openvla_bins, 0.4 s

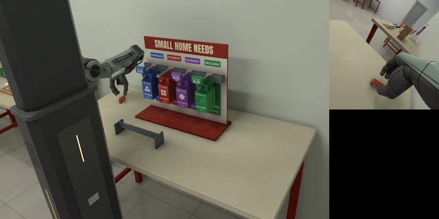R -249 -98 1716, 9 88 47, -91 -12 39, 32, tips 20 30 149, 31 81 150, 8 82 150, -13 49 80. Base. Camera 1522, -9 -88 -47

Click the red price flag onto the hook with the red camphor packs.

129 135 132 128 126 127 71 128 128 128 128 128 128 128 128 128 128 128 128 128 128 128
